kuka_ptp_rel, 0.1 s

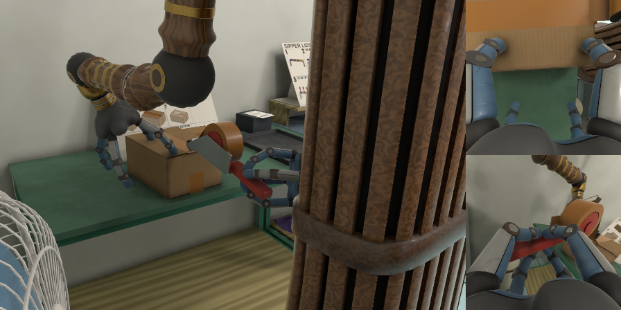R joints 3 -36 -5 74 120 -74 -33, 229 35 934, 53 84 12, 79 -44 -44, 18, tips 0 -17 175, 13 -2 174, -14 20 175, -26 5 176. L joints 15 4 -12 87 27 -94 39, 561 150 906, -3 -44 -90, -75 -58 31, 190, tips 0 105 179, 104 0 179, 0 -105 179, -105 0 179. Torso joints 658. Base. Camera -439 622 1296, 73 -59 -33, -63 -78 1

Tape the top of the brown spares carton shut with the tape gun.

R: PTP_REL {A1 -0.70, A2 -1.33, A3 0.37, A4 2.65, A5 -0.89, A6 2.19, A7 3.99}
R: GRIP(2.6)
L: GRIP(175.0)
